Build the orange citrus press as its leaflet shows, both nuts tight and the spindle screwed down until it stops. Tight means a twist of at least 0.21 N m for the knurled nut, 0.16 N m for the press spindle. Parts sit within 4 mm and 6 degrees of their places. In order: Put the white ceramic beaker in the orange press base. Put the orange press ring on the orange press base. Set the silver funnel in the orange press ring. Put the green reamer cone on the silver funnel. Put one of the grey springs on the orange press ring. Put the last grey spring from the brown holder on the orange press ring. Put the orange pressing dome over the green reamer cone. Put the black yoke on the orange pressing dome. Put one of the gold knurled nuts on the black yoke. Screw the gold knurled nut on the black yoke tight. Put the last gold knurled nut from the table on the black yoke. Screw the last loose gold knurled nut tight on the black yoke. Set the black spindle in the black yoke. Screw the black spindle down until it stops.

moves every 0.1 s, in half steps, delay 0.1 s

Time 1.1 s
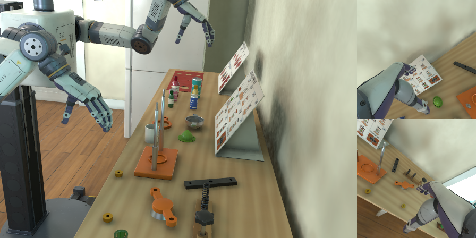C522 R445593457500600500599500489096t515488623i521606624m504606625r487607622l472604602e360600456 L517554560500600500401500511096t515512623i521394624m504394625r487393622l472396602e468564616

hold
B500496500
B500485500
B500469501
B500455501
B500444501
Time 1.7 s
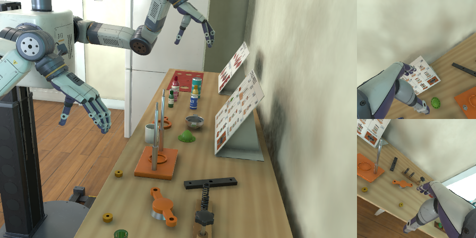C522 R444593450500600499599500489096t515488623i521606624m504606625r487607622l472604602e360600450 L516554554500600499401500511096t515512623i521394624m504394625r487393622l472396602e467564610

B500438500
B500437501
B500442501
B500450501
B500462500
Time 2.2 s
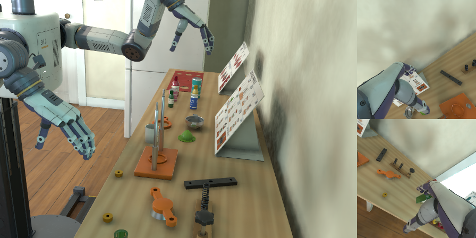C522 R441594418500600500599500489096t515488623i521606624m504606625r487607622l472604602e357600420 L512554521500600500401500511096t515512623i521394624m504394625r487393622l472396602e464564580

B500476500
hold
hold
hold
hold
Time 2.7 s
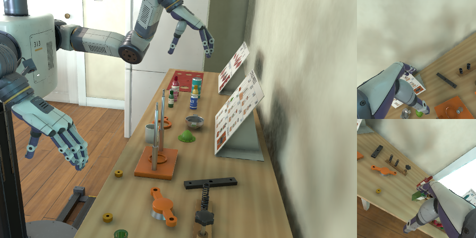C522 R440593410500600500599500489096t515488623i521606624m504606625r487607622l472604602e356600409 L512554514500600500401500511096t515512623i521394624m504394625r487393622l472396602e462564569

hold
hold
hold
hold
hold
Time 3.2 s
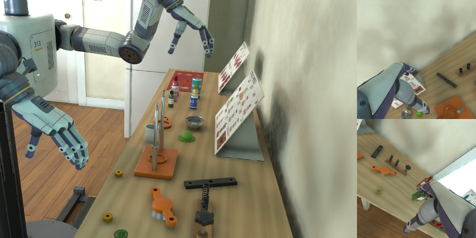C522 R440593410500600500599500489096t515488623i521606624m504606625r487607622l472604602e356600409 L512554514500600500401500511096t515512623i521394624m504394625r487393622l472396602e462564570

hold
Li501500500r500513502l500503502
Li502500500m501500500r501546492l502524507
Lm502500500r502561468l506556494
Li502500500r502551450l507561465
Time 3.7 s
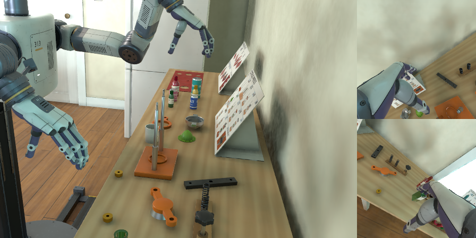C522 R440593410500600500599500489096t515488623i521606624m504606625r487607622l472604602e356600409 L512554514500600500401500511096t515512623i522395624m504394625r488424620l473410608e462564570

Lr501521456l504539454
Lr501505475l502511464
Ll500500488
Lt500498501i500503501m500502500r501500495l501499494
L497510510t500488501i500508501m500512500e505508519
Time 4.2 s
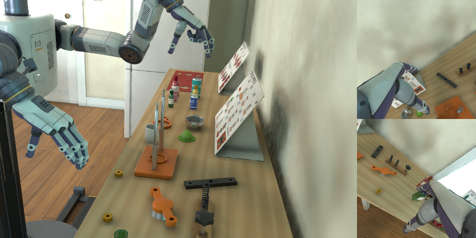C522 R440593410500600500599500489096t515488623i521606624m504606625r487607622l472604602e356600409 L512554514500600500401500511096t515512623i524395624m506394625r490460568l478462563e462564570

L492526524e512516540
L484550543t500493500i500505500m500505500e518532575
L473570557t500499500i500502500m501500500e516546599
L466584570t499500500i500503500m500501500e513548617
L464590576t500499500e506542629
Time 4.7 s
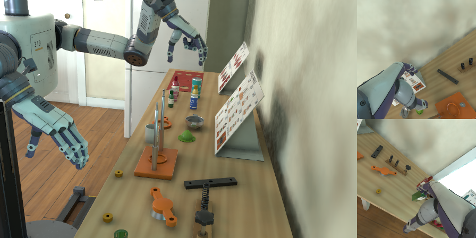C522 R440593410500600500599500489096t515488623i521606624m504606625r487607622l472604602e356600409 L508564522501600500401501511083t515502624i524403625m506403625r490459566l479461559e465569581

L467592578m500502500e498530633
L470594578e489518634
L466592580e480510636
L462592582e470508632
L460592583e460524619
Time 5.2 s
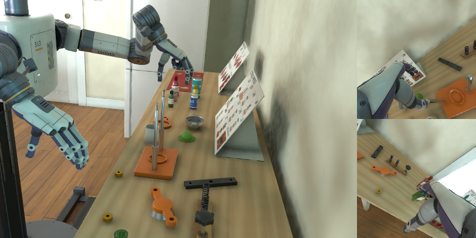C522 R440593410500600500599500489096t515488623i521606624m504606625r487607622l472604602e356600409 L500586540501600500401501511080t515500624i524406625m506405625r490459566l479461559e463576612

L464596581e453540603
L466600575
L465600571
L462600572
L458602576
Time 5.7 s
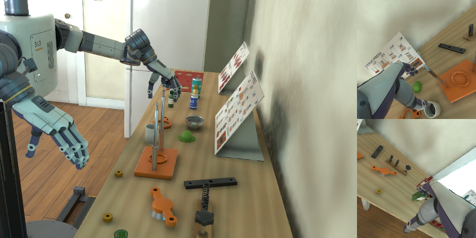C522 R440593410500600500599500489096t515488623i521606624m504606625r487607622l472604602e356600409 L491608558500600500401500511080t515500624i524406625m506405625r490459566l479461559e452585637

L462598574
L467592565
L478578544
L487566523
L495544509
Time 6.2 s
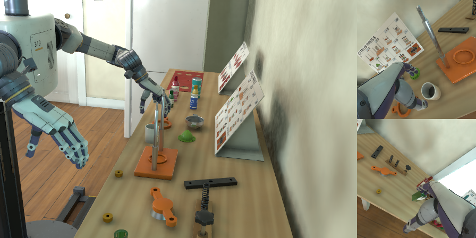C522 R440593410500600500599500489096t515488623i521606624m504606625r487607622l472604602e356600409 L483630572500600500401500511080t515500624i524406625m506405625r490459566l479461559e434592654

hold
hold
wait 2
L501520498
L501540496
L501556493
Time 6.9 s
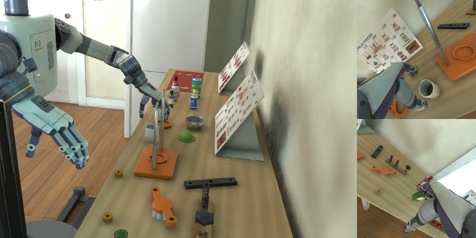C522 R440593410500600500599500489096t515488623i521606624m504606625r487607622l472604602e356600409 L483634573500600500401500511080t515500624i524406625m506405625r490459566l479461559e432594655

L502554491
L501552496
L498546499
L499530502
hold
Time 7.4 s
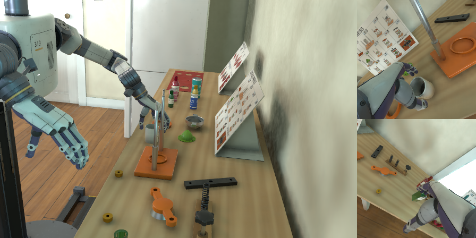C522 R440593410500600500599500489096t515488623i521606624m504606625r487607622l472604602e356600409 L483647572500600500401500511080t515500624i524406625m506405625r490459566l479461559e430600653

L500502500
hold
hold
Lt500494500i500505500m500505500
hold
Lt500494500i500505500m500505500
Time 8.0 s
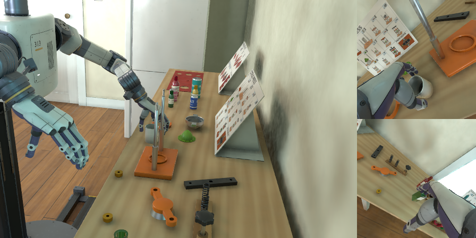C522 R440593410500600500599500489096t515488623i521606624m504606625r487607622l472604602e356600409 L483648572500600500401500511075t515498624i524408625m506408625r490459566l479461559e429600653

Lt500494500i500505500m500505500
Lt500495500i500505500m500505500
Lt500495500i500505500m500505500
Lt500495500i500505500m500505500
Lt499500500i500505500m500505500
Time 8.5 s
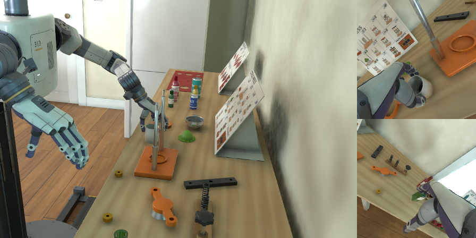C522 R440593410500600500599500489096t515488623i521606624m504606625r487607622l472604602e356600409 L483648572500600500401500511060t515490624i524416625m506415625r490459566l479461559e429600653

Lt500502500i500505500m500505500
Lt500502500i500505500m500505500
Li500505500m500505500
Li500505500m500505500
Li500505500m500505500
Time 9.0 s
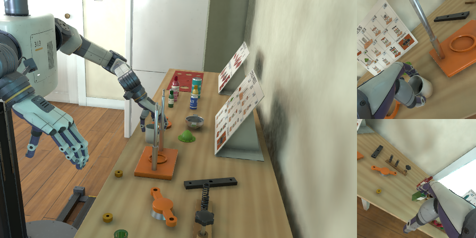C522 R440593410500600500599500489096t515488623i521606624m504606625r487607622l472604602e356600409 L483648572500600500401500511053t515491624i524423626m506423625r490459566l479461559e429600653

Li500501500m500505500
Lt500493500i500501499m500501499
Lt501486499i499504499m500503498r500500498l500500498
Lt501479498i499508498m500506497r500500497
Li499509499m500508498l501500497
Li499510499m500510498r500500497
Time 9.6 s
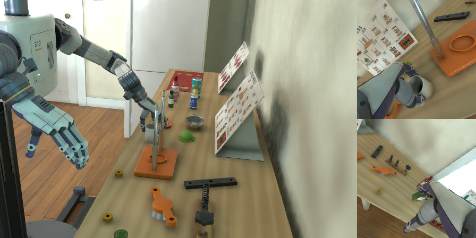C522 R440593410500600500599500489096t515488623i521606624m504606625r487607622l472604602e356600409 L483648572500600500401500511049t515489624i524425625m506424625r490459564l479461558e429600653

L500496500t501482498r500500497l501499497
L496478499
L487458495i499510498r500500497l500500498
L455444485t501481498l500500498
L427446470r500499497l500500498
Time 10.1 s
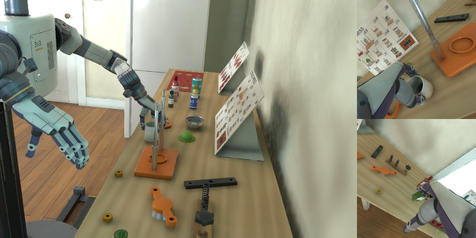C522 R440593410500600500599500489096t515488623i521606624m504606625r487607622l472604602e356600409 L482645571500600500401500511049t515489624i524426626m506425625r491460560l479460554e430599654

L420462440
L438478411i499508499r499499498l500499498e548540419
L464494388e561546390
L484498378e563540374
L496500375r500499499l500499499
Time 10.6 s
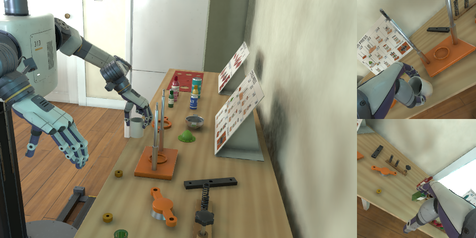C522 R440593410500600500599500489096t515488623i521606624m504606625r487607622l472604602e356600409 L468637556500600500401500511048t515489624i524426625m506425625r490459557l479459552e438605641

L505496374
L520498394
L537502417
L558504446
L570502466e518482474
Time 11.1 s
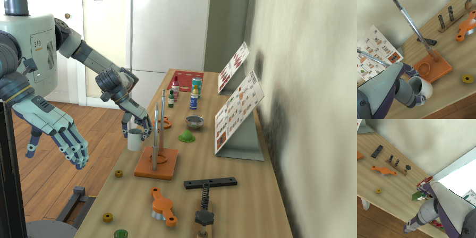C522 R440593410500600500599500489096t515488623i521606624m504606625r487607622l472604602e356600409 L471637530500600500401500511048t515489624i524426626m506425625r490458556l478458551e448611613

L576502481e517480488
L574504487498502499500e513482493
L564506489e511488493
L553502493e508488493
L534500496e505494497
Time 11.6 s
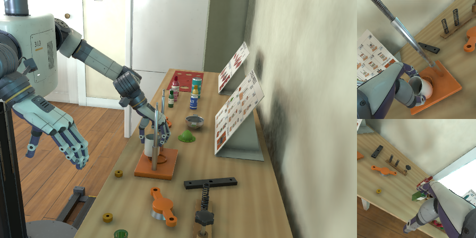C522 R440593410500600500599500489096t515488623i521606624m504606625r487607622l472604602e356600409 L487638524500600500401500512048t515489624i524426626m506425625r490458556l478458551e452607609

Le501498498
hold
hold
hold
hold
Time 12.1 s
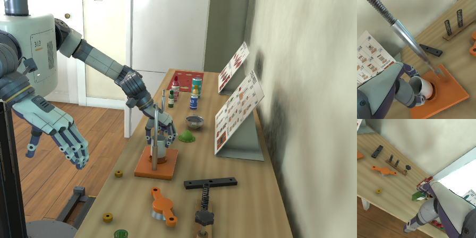C522 R440593410500600500599500489096t515488623i521606624m504606625r487607622l472604602e356600409 L492638524500600500401500512048t515489624i524426626m506425625r490458556l478458551e452606608

L498502499
L497504498
L497504498
L498506496
L500506497
L498510499502500501500
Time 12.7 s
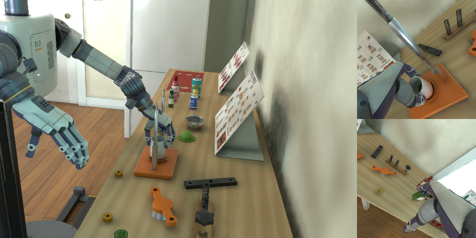C522 R440593410500600500599500489096t515488623i521606624m504606625r487607622l472604602e356600409 L491639523500600500401500512048t515489624i524426626m506425625r490458556l478458551e452607608

L500508500
L498510499
L500508500
L500510500
L500510500
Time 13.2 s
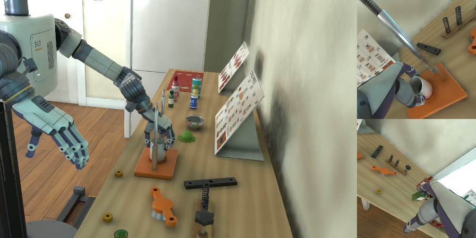C522 R440593410500600500599500489096t515488623i521606624m504606625r487607622l472604602e356600409 L491641523499600500401499512048t515489624i524426626m506425625r490458556l478458551e452607607

L500510500
L500508500
hold
hold
hold
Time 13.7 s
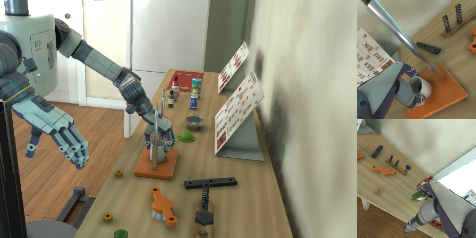C522 R440593410500600500599500489096t515488623i521606624m504606625r487607622l472604602e356600409 L491643523500600500401500512048t515489624i524426626m506425625r490458556l478458551e451608607

Lt500490499i500504499m500505499
L498500499t500501500i500501500m500501500
L498498499t500502500i500498500m500498500
L498494499t500504500i500496500m500496500
L500480500t500509500i500485500m500487500r500501502l500501501
L499464502t500520499i500474499m500476499r500502506l501503503
L488450503t500519499i500474499m500475500r500501505l501502505
L466446504t500512499
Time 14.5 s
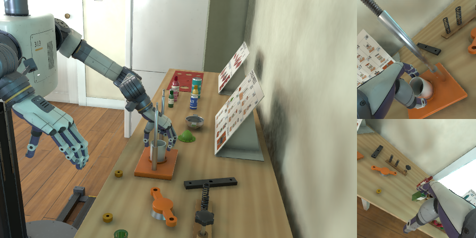C522 R440593410500600500599500489096t515488623i521606624m504606625r487607622l472604602e356600409 L491640523499600500401499512073t515500625i524411626m506411626r490459558l478460552e452607607

L430454509r500500502l500500502
L398470517r500500502l500500503e494508508
L386482538e486514527
L402486563r500500502l500500503
L442492597r500500502
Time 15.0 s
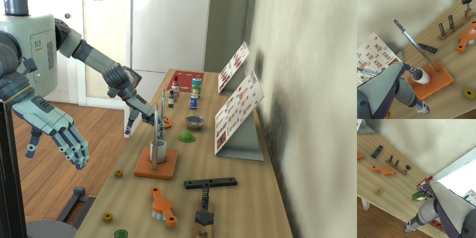C522 R440593410500600500599500489096t515488623i521606624m504606625r487607622l472604602e356600409 L474630526500600500401500512096t515512623i524395625m507395626r490459563l479461557e451607609

L482498620502502501500r500500502
L506502635r500500502e454476649
L515504636500504500500e440462654
L518508633e427452651
L523512630500504500500
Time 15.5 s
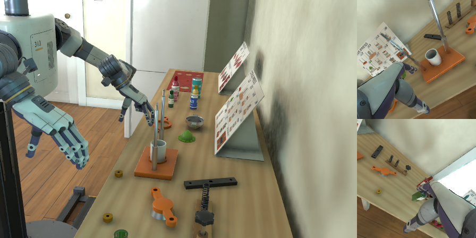C522 R440593410500600500599500489096t515488623i521606624m504606625r487607622l472604602e356600409 L468630553500600500401500513096t515512623i524396625m507395626r490460566l478461559e442605636

L531516626
L541522626500502500500
L550526621500502500500
L557528616500504500500
L561528614
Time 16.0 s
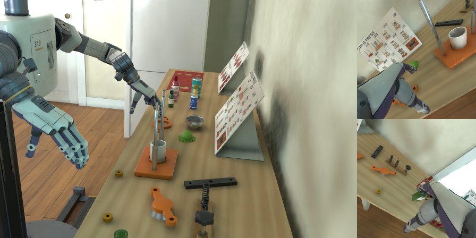C522 R440593410500600500599500489096t515488623i521606624m504606625r487607622l472604602e356600409 L475634583500600500401500516096t515512623i524396625m506395626r490460566l478461559e421591665

L563528618500502500500
L556532613500502500500
L548536604
L531544570498502499500
L520548539
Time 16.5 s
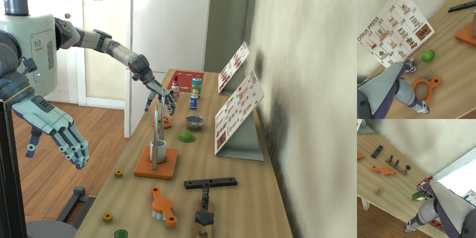C522 R440593410500600500599500489096t515488623i521606624m504606625r487607622l472604602e356600409 L488641609499600500402499518096t515512623i524396625m506395626r490459566l478461559e408579674

L509536512
hold
L500502500
hold
hold
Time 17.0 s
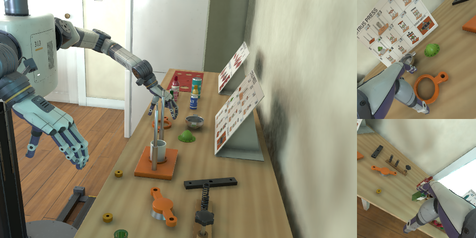C522 R440593410500600500599500489096t515488623i521606624m504606625r487607622l472604602e356600409 L491648614500600500402500519096t515512623i524396625m506395626r490460566l478461559e407580674

hold
L501514498
L500526497
L500538497500498500500
L503538500e509516492
L503536500e511510493
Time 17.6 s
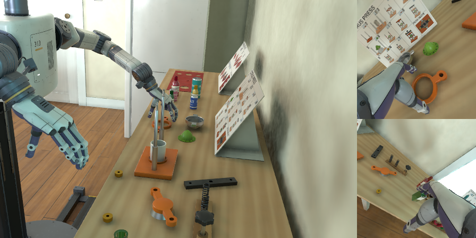C522 R440593410500600500599500489096t515488623i521606624m504606625r487607622l472604602e356600409 L491652614500600500402500518096t515512623i524396625m506395626r490460566l478461559e408581674

L503530500e507510495
L502518501
hold
L500502500
hold
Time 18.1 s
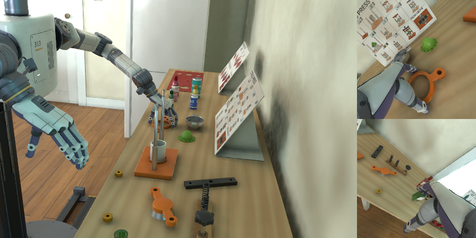C522 R440593410500600500599500489096t515488623i521606624m504606625r487607622l472604602e356600409 L491657614500600500402500518096t515512623i524396625m506395626r490460566l478461559e409584673

hold
Lt500491502i500505501m500504500
Li500505501
Lt500492501i500504500m500505500
Lt500499500i500496499m500505500
Li500494498m500505500
Lm500505500
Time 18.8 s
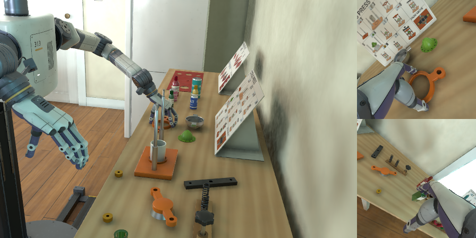C522 R440593410500600500599500489096t515488623i521606624m504606625r487607622l472604602e356600409 L491657614501600500402501518092t515507624i524401627m506398625r490460566l478461559e409584673

Lt500500501i500497499m500506500
Li500497499m500506500
Lm500506500
Lt500498500m500501500
Lt501485502i500504501m500507500r500500499l501500499
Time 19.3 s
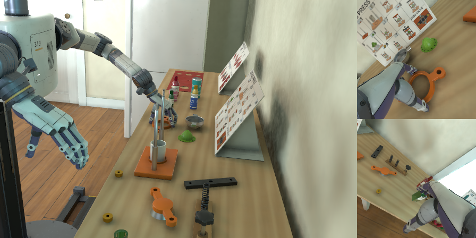C522 R440593410500600500599500489096t515488623i521606624m504606625r487607622l472604602e356600409 L491657614500600500402500518092t515508624i524399626m506404625r490460566l478461559e409584673

Lt501471503i499511503m500513500r500500497l501500497
Lt501462501i499516503m500519499
Lm500520499r500500497
Lm500521498r500500497l500500498
Ll501499498
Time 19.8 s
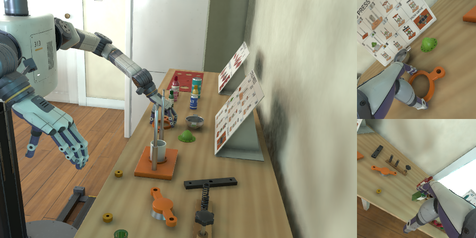C522 R440593410500600500599500489096t515488623i521606624m504606625r487607622l472604602e356600409 L491657614500600500402500518085t515503625i524402627m506404625r490460563l479461556e409584673

Lr500500497l501499498
Lr500500497l500499498
hold
L500492500r500499497l500500498
L499472502
L500444490
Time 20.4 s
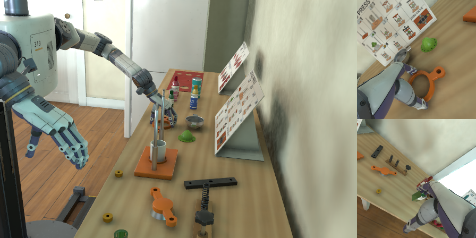C522 R440593410500600500599500489096t515488623i521606624m504606625r487607622l472604602e356600409 L491657614500600500402500518085t515503625i524402627m506404625r490459558l479460553e409584673

L501418470r499499499l500499499
L499404449500498500500
L499396436
L499394430r500498499
L501396427
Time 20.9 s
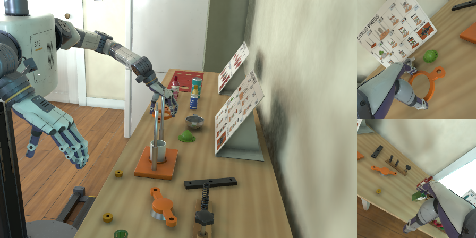C522 R440593410500600500599500489096t515488623i521606624m504606625r487607622l472604602e356600409 L491640606500600500401500517085t515503625i524402627m506404625r490458556l478459551e411581672

L502398426500498500500
L504400424e573508455
L502398423e579500450
L499394423500498500500e583490446
L498394422
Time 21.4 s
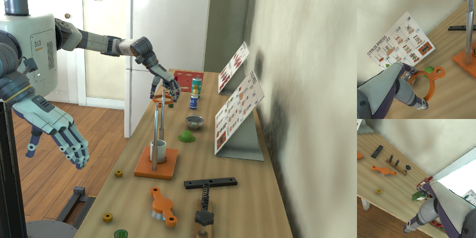C522 R440593410500600500599500489096t515488623i521606624m504606625r487607622l472604602e356600409 L492616589500600500401500515085t515503625i524402627m506404625r490457556l478459551e426583664

L500396426
L503398421502498501500
L504402417
L503416406500498500500
L500434396e569440412
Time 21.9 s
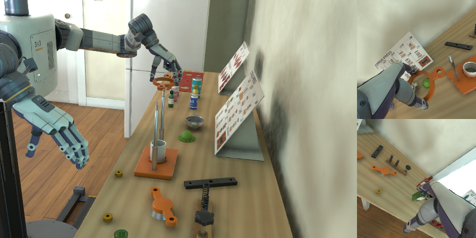C522 R440593410500600500599500489096t515488623i521606624m504606625r487607622l472604602e356600409 L492592571500600500401500514085t515503625i524402627m506404625r490457556l478459551e446578647

L498454386500498500500e561424413
L496468382e551414413
L494484378500498500500e544432405
L497498378498498499500e536460396
L496508385e529484395
